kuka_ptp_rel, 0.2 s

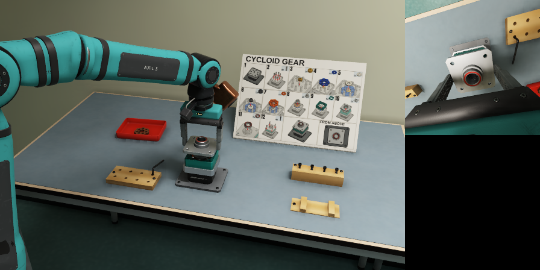R joints 39 4 105 0 71 -33, 542 -391 126, 0 0 -100, 11 99 0, 92. Camera -499 -557 749, 86 14 -49, 15 -99 -1

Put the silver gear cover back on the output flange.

PTP_REL {A1 0.01, A2 0.06, A3 0.27, A4 0.00, A5 -0.33, A6 -0.01}
GRIP(74.9)
